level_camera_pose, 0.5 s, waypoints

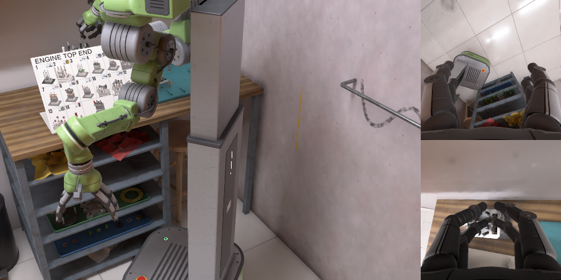R -535 729 1993, -50 78 38, 78 21 60, 11, tips 18 -14 146, 18 13 146, -18 14 147, -18 -13 146. L -312 858 954, 0 100 0, -100 0 -5, 126, tips 18 74 147, 18 -74 147, -18 -74 147, -18 74 147. Base. Camera 1782, 1 54 84, 100 -2 0
R366682748450578538578521560011t500500500i500500500m500500500r500500500 L422714488500600500400500495126t500500500i500500500m500500500r500500500 B500500500

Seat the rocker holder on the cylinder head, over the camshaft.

R386686754457582538578512562073t500467500i500533500m500533500r500467500 L422714489500600500400500495126
